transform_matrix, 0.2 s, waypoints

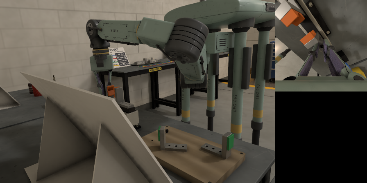R 571 -169 130, 0 0 -100, 83 -55 0, 14. Base. Camera 934 523 315, -59 -77 -24, -78 62 -7
matrix: 0.555 0.832 0.000 0.571 0.832 -0.555 -0.002 -0.169 -0.002 0.001 -1.000 0.130; gripper: 0.014
base: 0.000 0.000 0.000

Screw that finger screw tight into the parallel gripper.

matrix: 0.544 0.839 0.000 0.570 0.839 -0.544 -0.001 -0.169 -0.001 0.001 -1.000 0.130
